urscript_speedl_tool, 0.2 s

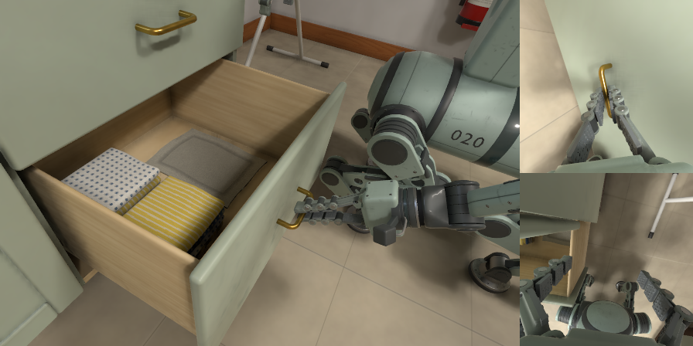R 61 200 785, 0 100 0, 47 0 88, 116. L 131 427 360, -82 50 30, -44 -87 23, 9. Camera 545, 7 68 73, 100 -10 0

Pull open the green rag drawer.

speedl(in_tool([0.000, 0.000, 0.000, 0.00, 0.00, 0.00]), a=5) # right
rq_move(0) # right
speedl(in_tool([0.000, 0.000, 0.000, 0.00, 0.00, 0.00]), a=5) # left
rq_move(186) # left
